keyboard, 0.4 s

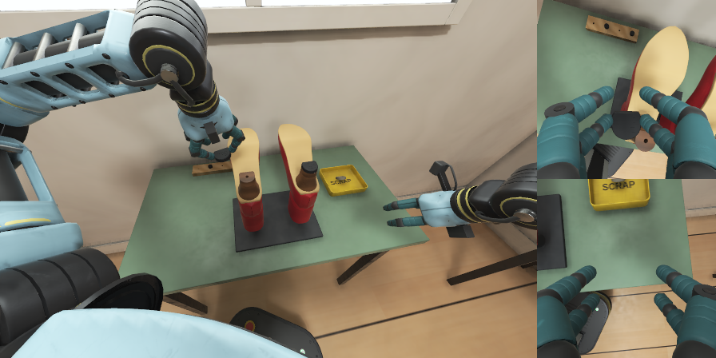R 338 384 229, -4 91 42, 100 0 9, 64, tips 19 -40 131, 19 40 131, -19 41 131, -19 -40 131. L -110 242 319, -6 90 42, 92 -12 37, 27, tips 19 22 131, 19 -21 131, -19 -23 132, -19 23 131. Base. Head 20 48. Camera 1297, 0 74 67, 100 0 0

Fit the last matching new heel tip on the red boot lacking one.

L> d44 f9 s34 e9 j5 middle 0 1 -1 ring 0 -1 -1
